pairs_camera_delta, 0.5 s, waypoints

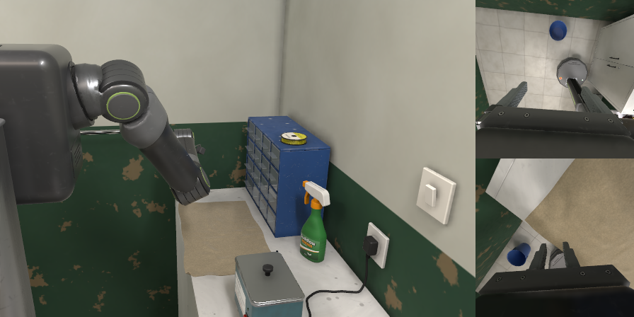R -185 129 1410, -2 93 38, 84 22 -49, 32. L -824 -132 912, -3 94 34, 98 -5 22, 110. Camera 1576, 3 -94 -34

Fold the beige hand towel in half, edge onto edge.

R: position x=-23 y=-10 z=+76 rotation rx=+3.9 ry=+1.2 rz=-3.4 | L: position x=+0 y=+0 z=-1
